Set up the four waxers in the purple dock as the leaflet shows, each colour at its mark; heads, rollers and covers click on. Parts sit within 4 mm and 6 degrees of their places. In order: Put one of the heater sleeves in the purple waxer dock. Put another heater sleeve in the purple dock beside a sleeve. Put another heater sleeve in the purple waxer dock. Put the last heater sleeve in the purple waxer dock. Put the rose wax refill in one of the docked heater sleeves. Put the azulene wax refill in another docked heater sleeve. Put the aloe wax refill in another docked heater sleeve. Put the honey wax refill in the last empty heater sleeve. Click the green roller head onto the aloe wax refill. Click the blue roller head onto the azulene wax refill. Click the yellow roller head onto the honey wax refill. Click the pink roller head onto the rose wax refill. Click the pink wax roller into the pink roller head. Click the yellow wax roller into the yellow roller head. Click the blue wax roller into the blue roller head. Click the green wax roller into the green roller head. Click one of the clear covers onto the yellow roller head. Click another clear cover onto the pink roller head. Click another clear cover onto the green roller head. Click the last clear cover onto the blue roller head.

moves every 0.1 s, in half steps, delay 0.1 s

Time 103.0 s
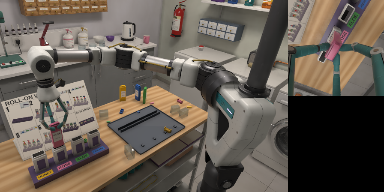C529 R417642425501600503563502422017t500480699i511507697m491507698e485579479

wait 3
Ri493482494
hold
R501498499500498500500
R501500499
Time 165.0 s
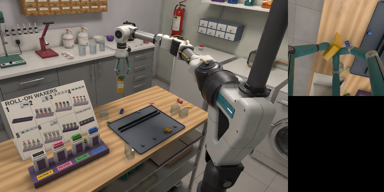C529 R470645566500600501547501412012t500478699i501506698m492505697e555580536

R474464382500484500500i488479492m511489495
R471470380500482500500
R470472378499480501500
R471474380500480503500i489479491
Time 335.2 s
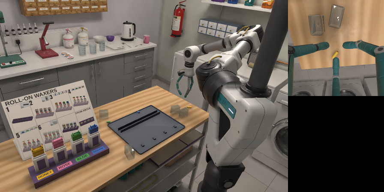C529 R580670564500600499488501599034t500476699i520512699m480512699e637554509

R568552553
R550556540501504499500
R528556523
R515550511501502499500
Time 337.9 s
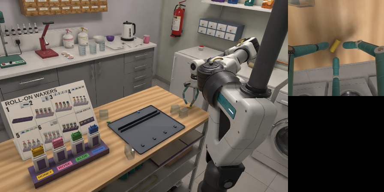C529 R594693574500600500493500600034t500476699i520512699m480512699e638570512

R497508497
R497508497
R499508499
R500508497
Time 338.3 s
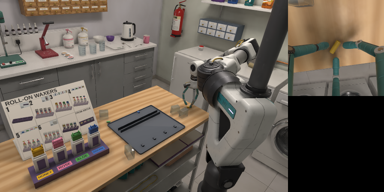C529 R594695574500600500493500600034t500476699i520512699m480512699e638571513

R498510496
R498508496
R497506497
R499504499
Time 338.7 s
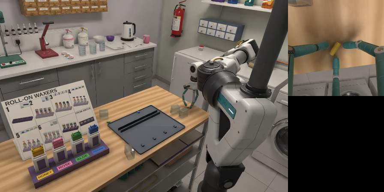C529 R594697573500600500493500600034t500476699i520512699m480512699e638573513

R499504499
R500502497
R498502496
hold
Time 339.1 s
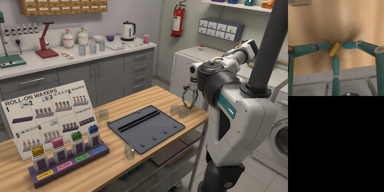C529 R594698574500600500493500600034t500476699i520512699m480512699e637573514

R498502496
R499502499
R497496497
hold
hold
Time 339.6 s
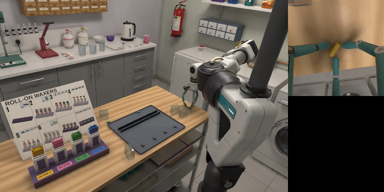C529 R593699573500600500493500600034t500476699i520512699m480512699e637574514

R500498497
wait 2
R499494499t500501500
R499490499t500505500i496498500m504498500
hold
Rt500504500i496498500m504498500
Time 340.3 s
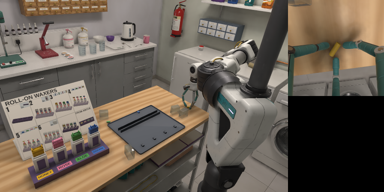C529 R594698574500600500493500600032t500478699i520511699m480511699e637573514

Rt500504500i496498500m504498500
Rt500504500i496498500m504498500
Rt500504500i496498500m504498500
Rt500504500i496498500m504498500
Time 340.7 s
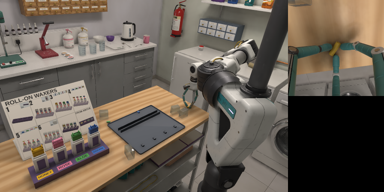C529 R594698574500600500493500600020t500484699i514508699m486508699e638573513

Rt500504500i496498500m504498500
Rt500499500i496497500m504497500
Rt500499500i496497500m504497500
Ri496497500m504497500
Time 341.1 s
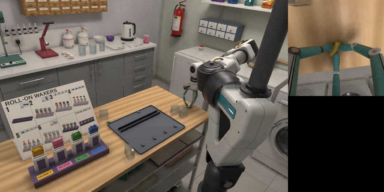C529 R594698574500600500493500600013t500487700i511507700m490507700e638573513

Ri495497500m504497500
Ri495497500m505497500
Ri494496499m505496499
Rt500504499i496497498m504497498
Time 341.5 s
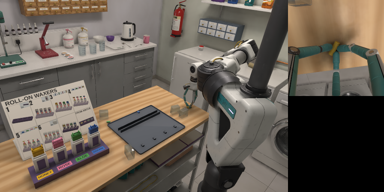C529 R594698574500600500493500600009t500485700i507505700m493505700e638573513

Rt500508497i492494495m508494495
Rt500509497i491494495m509494495
hold
hold
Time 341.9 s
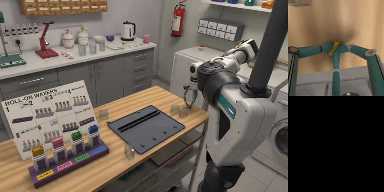C529 R594698574500600500493500600005t500485699i505504699m495504699e638573513

hold
R497498497
R496498496
hold
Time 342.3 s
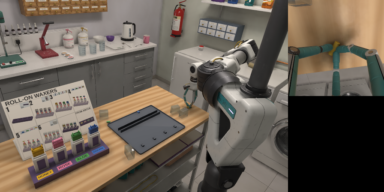C529 R593698574500600500493500600005t500486699i505504699m495504699e638573513

R496498496
hold
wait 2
R499496499
R499494499
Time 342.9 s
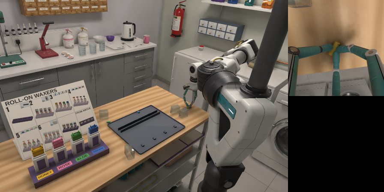C529 R593698573500600500493500600005t500486699i504504699m495504699e637573514

R499492499
R498490496
R498490496
R498488496
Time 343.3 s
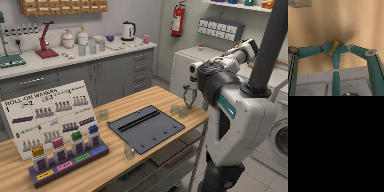C529 R593697574500600500493500600005t500486699i504504699m495504699e637572514

R500486497
R500486497
hold
hold
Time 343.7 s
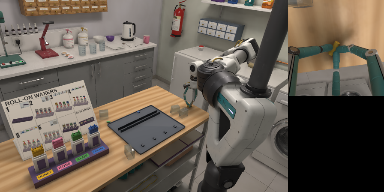C529 R593695573500600500493500600005t500486699i504504699m495504699e638571513

hold
R496476496
R493450493
R490418491
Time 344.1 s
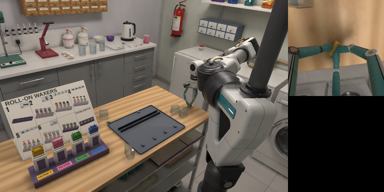C529 R593693573500600500493500600005t500486699i504504699m495504699e638570513

R485398484
R470398473500498500500
R451412461500496500500e483436495
R432434447500492500500e473442503
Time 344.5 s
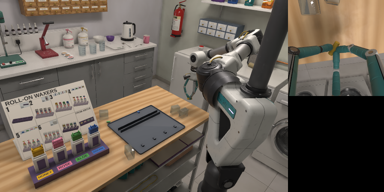C529 R589676570500600501492499600005t500486699i504504699m495504699e639560509

R417450436499490499500
R410458430497488500500
R407460427499488501500
R408460425499488501500
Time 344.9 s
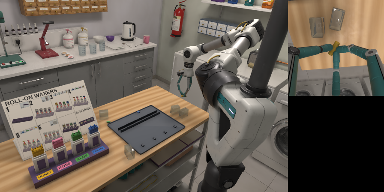C529 R575667559501600500486500599005t500486699i504504699m495504699e634548509

R408460425499488501500
R410460427500488500500
R408460428500488500500
R408462425497488500500
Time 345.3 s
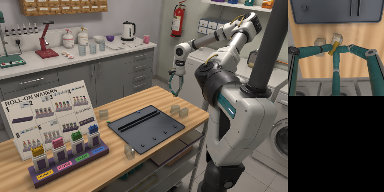C529 R559660547500600501479499598005t500486699i504504699m495504699e628542510

R407462424497488500500
R407466424499488501500e448498531
R406468426500488500500e442502534
R405476423500488500500
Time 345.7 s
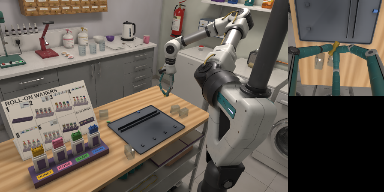C529 R542654533500600500471500596005t500486699i504504699m495504699e619538514

R404482421499490501500
R405488420499490501500
R405488420499490501500
R407490418500488500500
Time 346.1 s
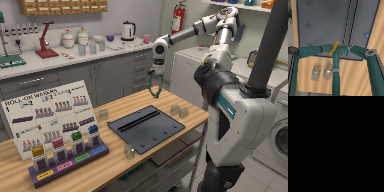C529 R525651520500600500465500594005t500486699i504504699m495504699e607538521

R405492417500488500500
R405490417499488501500
R407488418499490501500
R409488418499490501500
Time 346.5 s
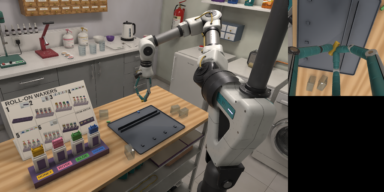C529 R507650505500600500458500591005t500486699i504504699m495504699e589543528

R408490420499490501500
R407490418499488501500
R408488420501488501500
R413490424501490501500
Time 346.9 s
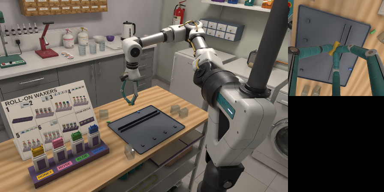C529 R490648491500600499452501588005t500486699i504504699m495504699e569557534

R417492428501492501500e376694488
R417492428499492501500e372680460
R414488420501490501500e367630442
R411490414501488501500e372574436
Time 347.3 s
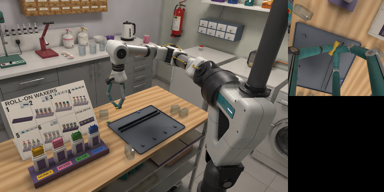C529 R475647479500600499447501585004t500486699i504504699m495503699e546591533

R409490413501490501500m508495497e382528437
R411492414501492501500e395498440
R412494415501494501500e405480441
R414498417500494503500e413470441
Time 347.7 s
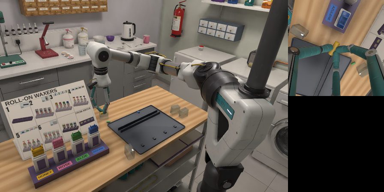C529 R458646463501600499442501582004t500486699i504504699m495503699e523601521

R412500418e419476435
R411502422500496503500e424476432
R411500422m508497497e427480426
R410500421500496503500t500496502i501502501m500502501e429484420
